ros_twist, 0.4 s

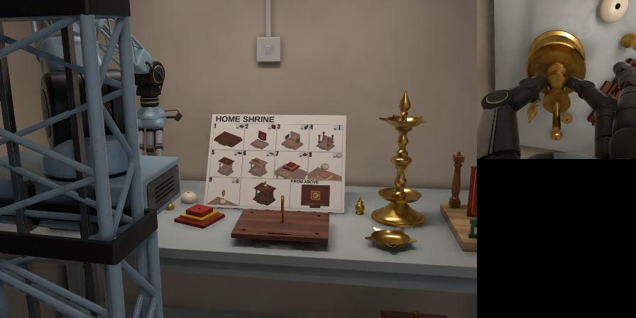R 780 225 119, 0 0 -100, -95 -31 0, 30, tips 0 -28 176, 30 95 176, 0 26 178, -30 95 176. Camera -702 -481 521, 93 26 -25, 26 -96 -2

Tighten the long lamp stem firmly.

twist: {linear: {x: 0.000, y: 0.000, z: 0.000}, angular: {x: 0.00, y: 0.00, z: 0.00}}
gripper: {position: 0.046}
thumb: {thumb_x: 0.000, thumb_y: -0.020, thumb_z: 0.000}
index: {index_x: 0.000, index_y: 0.043, index_z: -0.023}
middle: {middle_x: 0.000, middle_y: 0.020, middle_z: 0.000}
ring: {ring_x: 0.000, ring_y: 0.043, ring_z: -0.023}
